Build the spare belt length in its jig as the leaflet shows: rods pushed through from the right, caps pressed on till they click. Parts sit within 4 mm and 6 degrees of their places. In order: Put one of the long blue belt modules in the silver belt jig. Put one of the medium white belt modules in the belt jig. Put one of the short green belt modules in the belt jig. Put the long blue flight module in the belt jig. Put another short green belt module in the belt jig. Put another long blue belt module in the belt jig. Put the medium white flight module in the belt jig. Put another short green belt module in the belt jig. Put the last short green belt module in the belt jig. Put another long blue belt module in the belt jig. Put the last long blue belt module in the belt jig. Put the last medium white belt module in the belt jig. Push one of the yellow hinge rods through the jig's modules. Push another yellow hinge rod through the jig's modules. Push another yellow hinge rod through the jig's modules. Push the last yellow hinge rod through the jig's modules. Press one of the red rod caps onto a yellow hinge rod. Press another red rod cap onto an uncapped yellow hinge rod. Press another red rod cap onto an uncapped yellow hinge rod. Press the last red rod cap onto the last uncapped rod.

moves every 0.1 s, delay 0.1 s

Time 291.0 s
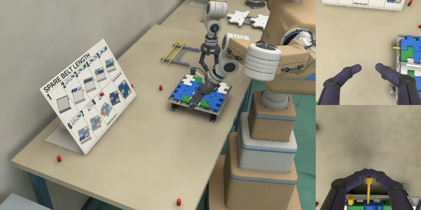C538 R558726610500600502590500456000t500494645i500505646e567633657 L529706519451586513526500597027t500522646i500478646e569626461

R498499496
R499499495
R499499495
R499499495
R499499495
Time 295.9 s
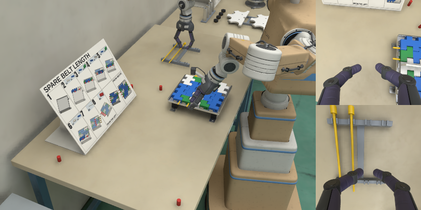C538 R532723666501600501590500456019t500482646i500517647e577630686 L529706519451586513526500597027t500522646i500478646e570626461

R491513525
R495511513500499501500
R499508505e497512499
R501505500e498510500
hold
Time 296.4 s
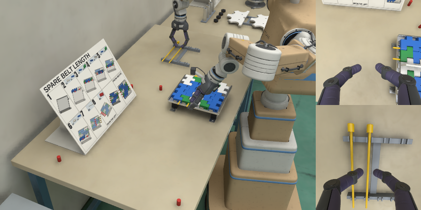C538 R527729678500600500590500457019t500482646i500517647e577637687 L529706519451586513526500597027t500522646i500478646e570626461

hold
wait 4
R502498499
hold
hold
hold
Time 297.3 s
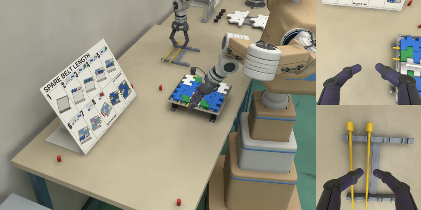C538 R527730678500600501590500457019t500482646i500517647e577638687 L529706519451586513526500597027t500522646i500478646e569626461

R501500500
R501502500
R501504501501500500500
R501505501
R502505500
R502505499
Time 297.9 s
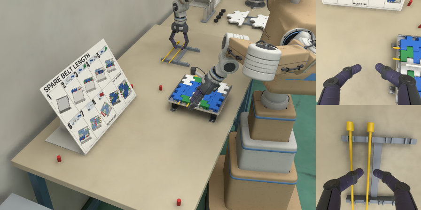C538 R526732678500600502590501457019t500482646i500517647e576639686 L529706519451586513526500597027t500522646i500478646e569626461

R502505499
R501505500
R501505500
R501504500
R501503500
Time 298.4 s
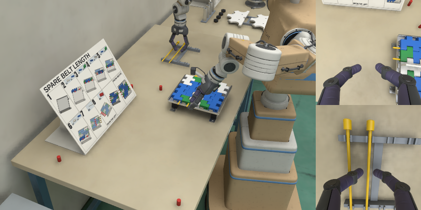C538 R527735678500600501590501457019t500482646i500517647e575641686 L529706519451586513526500597027t500522646i500478646e569626461

R501502500
hold
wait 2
Rt500505500i500494500
hold
Rt500505500i500494500
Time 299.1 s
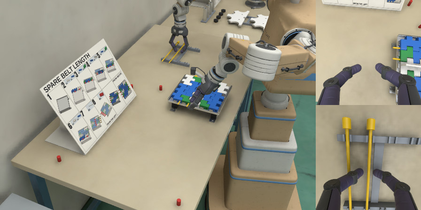C538 R526736678500600502590501457017t500483646i500516647e575642686 L529706519451586513526500597027t500522646i500478646e569626461

Rt500505500i500494500
Rt500505500i500494500
Rt500505500i500494500
Rt500503499i500495498
Rt500509496i500486493
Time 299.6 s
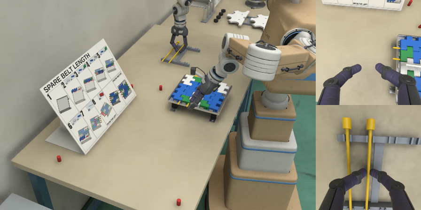C538 R526736678500600502590501457003t500490647i500509648e575642686 L529706519451586513526500597027t500522646i500478646e569626461

R502499500t500514492i500478487
Rt500516491i500477486
Rt500517491i500476487
Rt500516492i500477488
hold
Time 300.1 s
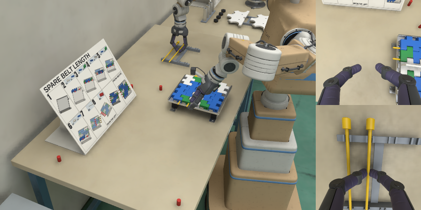C538 R526736678500600502590501457000t500491645i500507646e575642686 L529706519451586513526500597027t500522646i500478646e569626461

hold
R502489500
R503480499
R510476493
R519477487
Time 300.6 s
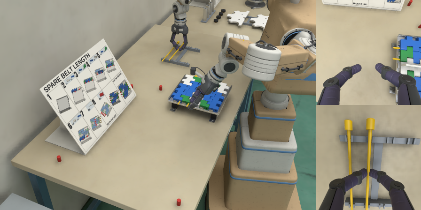C538 R527733678500600502590501457000t500491645i500507646e576640687 L529706519451586513526500597027t500522646i500478646e569626461

R527484480
R531494475501501499500
R534499473
R534500474
R534500474
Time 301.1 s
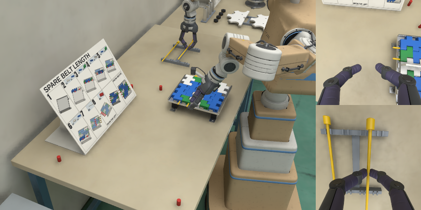C538 R539727667499600503590502457000t500492645i500507646e581635693 L529706519451586513526500597027t500522646i500478646e569626461

R534499473
R534499472500500499500e496497495
R533498471e494492490
R532498472500500499500e492489486
R531498474t500512494e492493485
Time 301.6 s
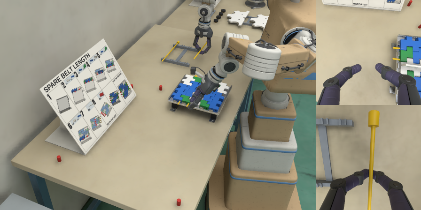C538 R556726653499600503590502457000t500495644i500503644e581634692 L529706519451586513526500597027t500522646i500478646e569626461

R532497473500500499500
R533499474
R532499474500500499500
R528500473t500513494i500480489
R518501469500500499500t500510495i500485492
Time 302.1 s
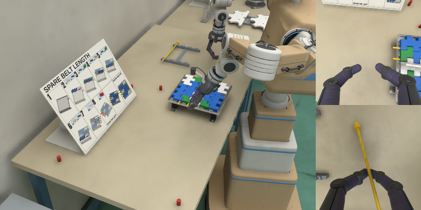C538 R572726640500600504590502456000t500495644i500502644e576631683 L529706519451586513526500597027t500522646i500478646e569626461

R507502466500500499500t500511495i500483491
R500501471t500511494
R496500478i500483490
R496499487t500512494i500482490
R499499493t500513493i500480488
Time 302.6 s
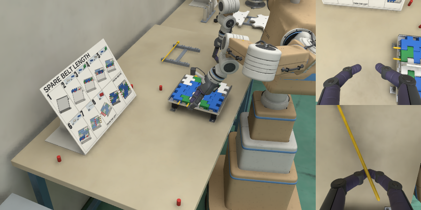C538 R576727625501600505590501456000t500495645i500502645e569633668 L529706519451586513526500597027t500522646i500478646e569626461

hold
R501499499
hold
hold
hold
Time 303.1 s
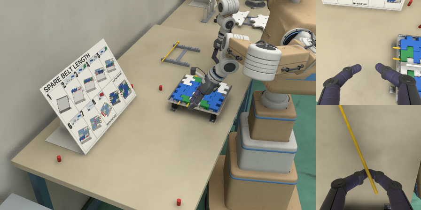C538 R575727622501600505590501456000t500495645i500502645e568633666 L529706519451586513526500597027t500522646i500478646e569626461

hold
R501499502
R501500502
R501500502
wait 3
R502501501500499500500
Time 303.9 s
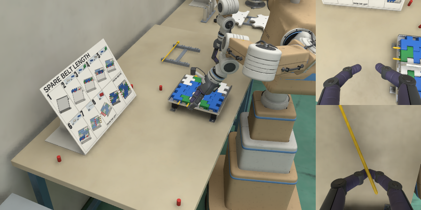C538 R575727623501600505590501456000t500495645i500502645e568633666 L529706519451586513526500597027t500522646i500478646e569626461

R502503500500497500500
R502504500500496500500
R502504500500495500500
R502505500499496500500
R501505500499496500500e500502499
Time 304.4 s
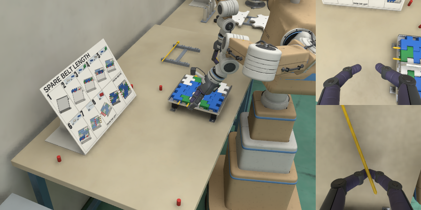C538 R575730622501600505593501462000t500495645i500502645e568634666 L529706519451586513526500597027t500522646i500478646e569626461

R501505500499496501500
R501504500500495501500
R501504500500495500500
R500505500500496500500
R501505500499496500500
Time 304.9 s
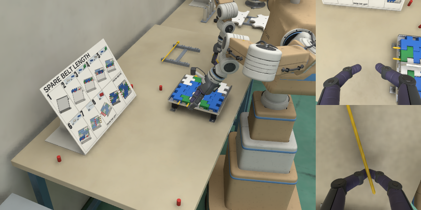C538 R575733622501600504595501469000t500495644i500502645e568636665 L529706519451586513526500597027t500522646i500478646e569626461

R501505500499495500500
R501504500499495501500
R501505500500496501500
R501505500500496500500
R501504500500496500500
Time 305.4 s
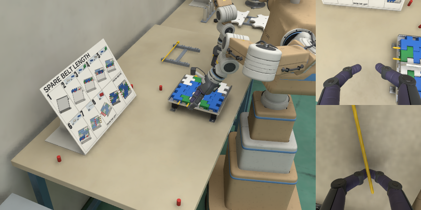C538 R575736622500600503597501477000t500495644i500502645e567639665 L529706519451586513526500597027t500522646i500478646e569626461

R501503500499496500500
R502503500499497500500
R502502501
R502500501500499500500
hold
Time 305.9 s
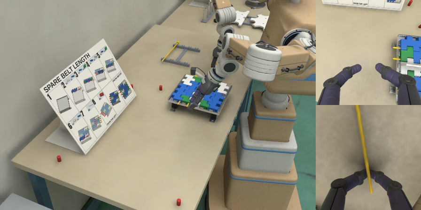C538 R575738621500600503598500482000t500495644i500502645e567641665 L529706519451586513526500597027t500522646i500478646e569626461

R501499500
hold
Rt500512494i500482490
Rt500504497i500493495
Rt500491500i500509500
Rt500484502i500518502
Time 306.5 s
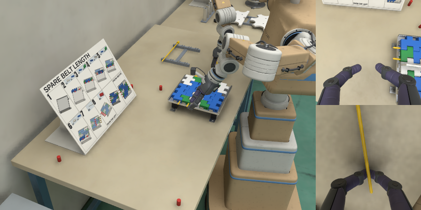C538 R575738621500600503598500482000t500495644i500502645e567641664 L529706519451586513526500597027t500522646i500478646e569626461

Ri500518503
hold
Rt500497500
Ri500502500
hold
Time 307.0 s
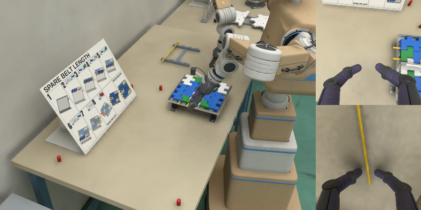C538 R575738621500600503598500482024t500479646i500520647e567641664 L529706519451586513526500597027t500522646i500478646e569626461

hold
R501497502
R501489506500499501500
R501484514500497501500
R501487530499494500500
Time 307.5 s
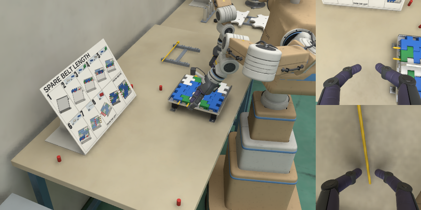C538 R575735623500600503599501483025t500479646i500521647e567639665 L529706519451586513526500597027t500522646i500478646e569627461

R501493543499492500500
R501495549499491500500
R500495546500491501500e526494545
R500495537500493500500e523495535
R500497524500495500500e517498523
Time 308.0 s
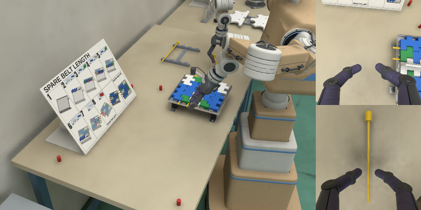C538 R574732644499600501600501498025t500479646i500521647e577635687 L529706519451586513526500597027t500522646i500478646e570627461

R501499512
hold
hold
hold
hold
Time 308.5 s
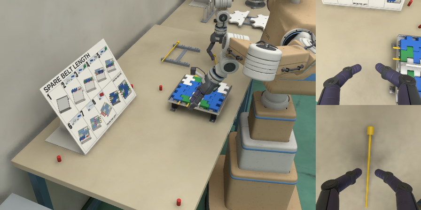C538 R574732648499600501600501501025t500479646i500521647e582635694 L529706519451586513526500597027t500522646i500478646e570627461

hold
R500498499
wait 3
Rt500499500i500501500
Rt500489504i500511503
Rt500475505i500529504
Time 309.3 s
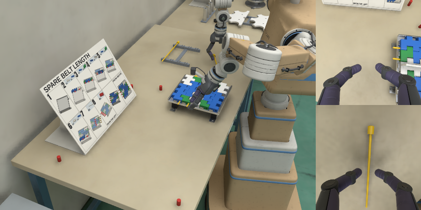C538 R574731648499600501600501501026t500479646i500521647e582635693 L529706519451586513526500597027t500522646i500478646e569627461

Rt500460502i500543501
Rt500459497i500542497
hold
Rt500487496
hold
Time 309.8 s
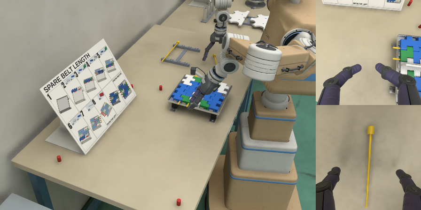C538 R574731648499600501600501501124t500429648i500570648e582635693 L529706519451586513526500597027t500522646i500478646e570627461

Rt500498499
R501500500t500507500i500492499
R502502500t500513500i500488500
R502503500t500512500
R502504500t500509499i500490499
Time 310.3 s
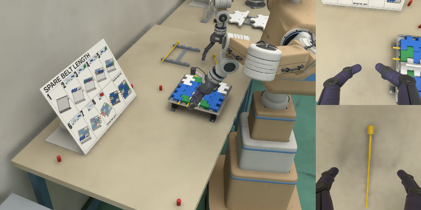C538 R574732648499600501600501501116t500433647i500566647e582635693 L529706519451586513526500597027t500522646i500478646e570627461

R502505500t500506500i500490500
R502506501t500505500i500489500
R501506501t500505500i500488500
R501506500t500506500i500489498
R502506500t500507500i500489493
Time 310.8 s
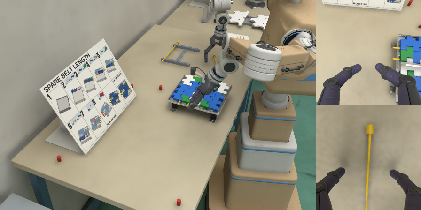C538 R574735648499600501600501501089t500445646i500550647e581638693 L529706519451586513526500597027t500522646i500478646e570627461

R501504500t500508500i500488487
R500502500t500508498i500488486
R501502499t500508494i500489490
Rt500508491i500490495
Rt500510489i500491499
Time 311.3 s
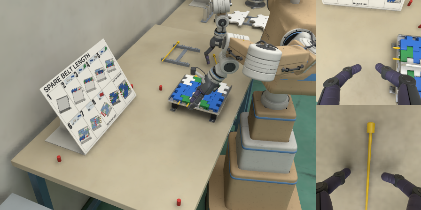C538 R574738648499600501600501501056t500457644i500530632e580640693 L529706519451586513526500597027t500522646i500478646e570627461

Rt500511489i500488500
Rt500509493i500495500
Rt500506497i500495500
Rt500505499i500497500
Rt500505500
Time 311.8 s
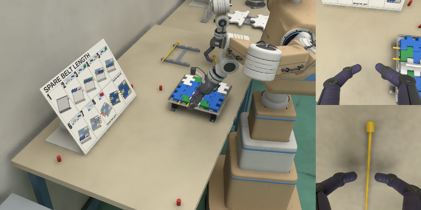C538 R574738648499600501600501501030t500472630i500519631e580640692 L529706519451586513526500597027t500522646i500478646e570627461

Rt500508500
Rt500506500
Rt500505500
Rt500504500
R501500500t500500499i500497499
